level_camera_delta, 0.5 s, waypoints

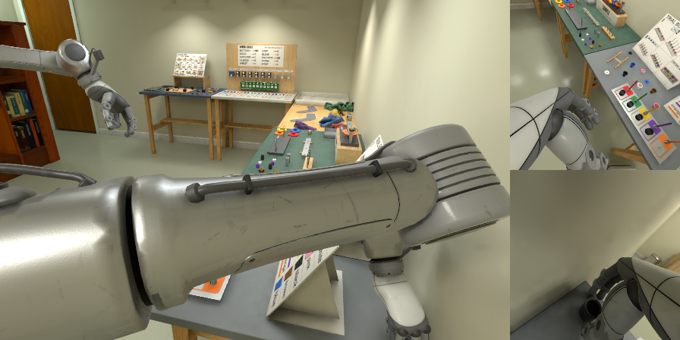R 308 555 400, 8 100 1, 14 0 -99, 47, tips 13 19 134, 26 82 136, 7 82 136, -11 43 71. L -393 239 838, 31 72 -63, -40 -50 -77, 47, tips 13 -19 134, 26 -82 136, 7 -82 136, -11 -43 71. Base. Camera 579, 1 40 92, 100 -1 0

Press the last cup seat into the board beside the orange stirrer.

R500503500500500500497t500502500i500496500m500498500r500500500 L499500500t500501500i500500500r500500500 B500500500
